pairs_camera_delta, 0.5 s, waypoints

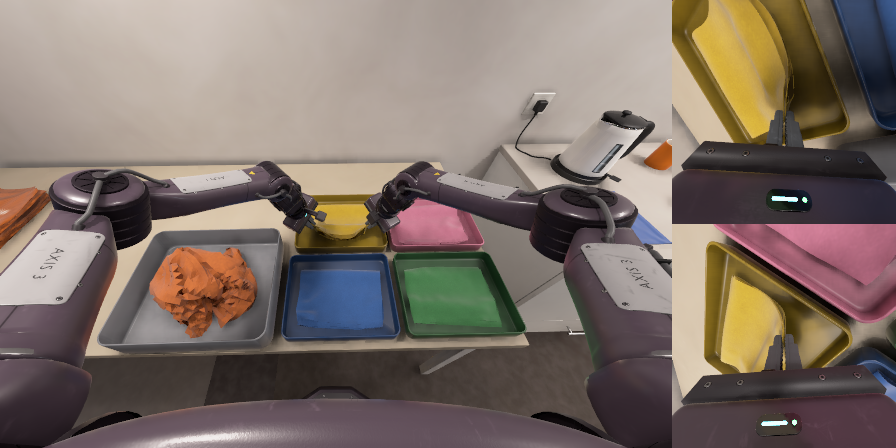R 115 0 812, -24 35 90, 52 83 -18, 4. L -84 1 807, 22 35 91, -49 85 -20, 4. Base. Head 0 50. Camera 694, 0 -64 -77

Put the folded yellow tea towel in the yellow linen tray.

R: position x=+1 y=+16 z=+5 rotation rx=+0.6 ry=-2.1 rz=-1.7 grip=-1 | L: position x=+0 y=+14 z=+6 rotation rx=-6.1 ry=+0.4 rz=+4.4 grip=-1 | base forward=+0 left=+0 turn_left=+0.0
